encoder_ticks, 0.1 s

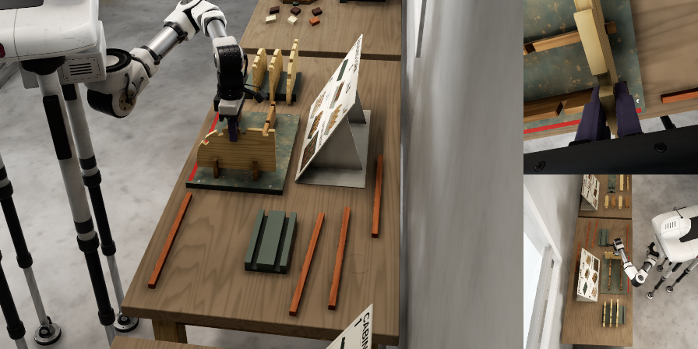R joints -46 108 73 131 66 90 112, 547 -137 153, 0 0 -100, -34 -94 0, 12. Torso joints 580. Base. Camera 371 -1663 1125, 13 80 -58, 98 -18 -3
1522,3276,2881,3540,2796,3073,3327,12,580,0,0,2048

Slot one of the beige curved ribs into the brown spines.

1523,3267,2901,3549,2816,3061,3322,0,580,0,0,2048
